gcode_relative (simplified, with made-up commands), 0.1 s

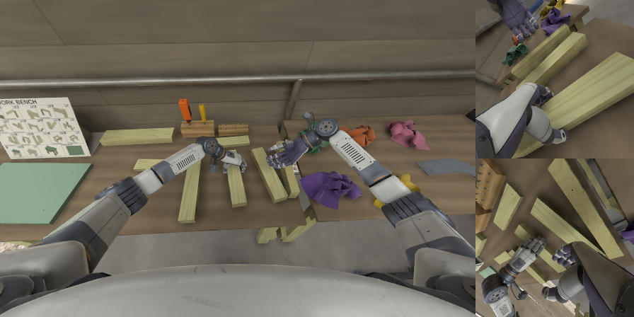R 539 -134 181, -22 97 -10, 14 -7 -99, 60, tips 15 9 124, 21 84 126, 4 84 125, -13 85 122, -28 87 109. L 561 17 20, 0 0 -100, -16 99 0, 58, tips 15 -7 125, 21 -80 125, 4 -80 125, -12 -80 122, -28 -80 109. Base. Head 0 52. Camera 125 0 683, 62 0 -79, 0 -100 0

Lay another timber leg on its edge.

T1 G91 G1 X0.0 Y0.0 Z0.0 A0.0 B0.0 C0.0 S60.1
T2 G91 G1 X-0.1 Y-0.3 Z1.9 A0.0 B0.0 C0.0 S42.2
T2 M100 (thumb) -0.3 -0.7 -1.0
T2 M100 (index) 0.3 1.5 -1.0
T2 M100 (middle) 0.4 1.2 -0.5
T2 M100 (little) -0.1 1.6 -0.1
